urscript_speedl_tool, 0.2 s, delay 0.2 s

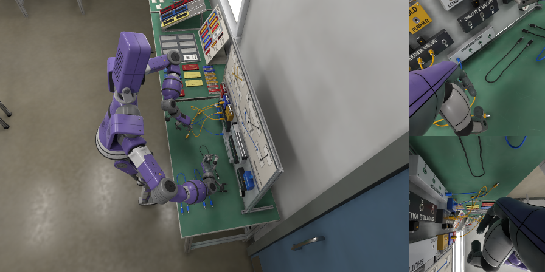R 173 1343 705, 37 -39 84, -43 73 53, 6, tips 18 32 106, 18 62 107, 6 44 74, -10 41 66. L -14 1437 912, -8 99 -12, -100 -7 2, 12, tips 18 -28 107, 18 -66 108, 7 -44 74, -10 -40 66. Base. Camera 1576, 7 85 52, 100 -8 0

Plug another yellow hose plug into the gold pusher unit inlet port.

speedl(in_tool([0.000, 0.000, 0.000, 0.00, 0.00, 0.00]), a=5) # right
rq_move(237) # right
set_thumb([0.000, 0.000, 0.000]) # right
set_index([0.000, 0.000, 0.000]) # right
set_middle([0.000, 0.000, 0.000]) # right
set_ring([0.000, 0.000, 0.000]) # right
speedl(in_tool([-0.058, -0.035, 0.099, 0.09, -0.12, 0.39]), a=5) # left
rq_move(223) # left
set_thumb([0.000, 0.000, 0.000]) # left
set_index([0.000, 0.000, 0.000]) # left
set_middle([0.000, 0.000, 0.000]) # left
set_ring([0.000, 0.000, 0.000]) # left
set_base([0.000, 0.000, 0.00])
